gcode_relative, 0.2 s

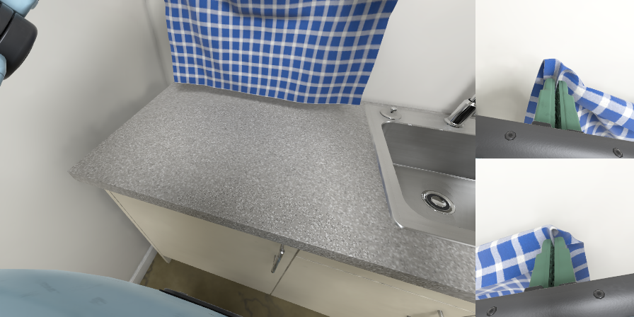R 739 -111 432, 96 0 -29, 1 -100 2, 2. L 736 434 434, 98 3 -21, 4 -100 3, 3. Camera 97 24 395, 66 21 -72, 30 -95 0

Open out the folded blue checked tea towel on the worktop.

T1 G91 G1 X0.0 Y0.0 Z0.0 A0.0 B0.0 C0.0 S0.0
T2 G91 G1 X0.0 Y0.0 Z0.0 A0.0 B0.0 C0.0 S5.5
